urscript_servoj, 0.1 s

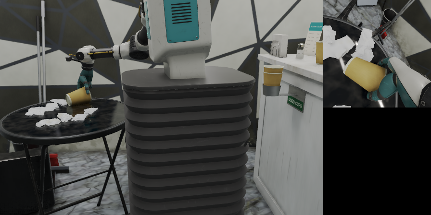R joints 12 59 67 55 -74 45, 376 -639 745, -12 45 -89, 44 -78 -45, 80, tips 15 0 124, 24 94 125, 6 96 125, -10 40 62, -21 39 56. Torso joints 283. Base. Camera 176 904 1119, -13 -95 -29, -99 14 -1
servoj([0.2130, 1.0274, 1.1703, 0.9682, -1.2852, 0.7835])
rq_move(43)
set_thumb([0.015, 0.000, 0.124])
set_index([0.024, 0.094, 0.125])
set_middle([0.006, 0.096, 0.125])
set_ring([-0.010, 0.040, 0.062])
set_little([-0.021, 0.039, 0.056])
set_torso([0.283])
set_base([0.000, 0.000, 0.0000])

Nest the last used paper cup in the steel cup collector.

servoj([0.2234, 1.0246, 1.1686, 0.9696, -1.2927, 0.7505])
rq_move(84)
set_thumb([0.015, 0.008, 0.125])
set_index([0.024, 0.091, 0.126])
set_middle([0.006, 0.094, 0.125])
set_ring([-0.010, 0.040, 0.060])
set_little([-0.020, 0.039, 0.054])
set_base([0.000, 0.000, 0.0004])
